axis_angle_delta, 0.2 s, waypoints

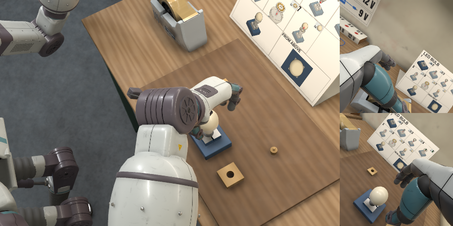R 627 -252 173, 7 2 -100, 91 42 7, 79, tips 21 8 153, 34 108 155, 9 108 154. L 681 258 222, 50 -77 -40, -81 -58 10, 119, tips 21 13 152, 30 -130 154, 6 -130 154. Camera 460 -693 957, 9 53 -84, 92 -37 -14

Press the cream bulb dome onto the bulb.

right position: 0.4 -10.6 2.1; rotation: 0.27 -0.71 -0.65 10.4; gripper: 8.0; thumb: 0.0 0.0 0.0; index: 0.0 0.1 0.0; middle: 0.0 0.0 0.0
left position: -0.1 -0.1 0.1; rotation: 0.81 -0.28 0.52 0.1
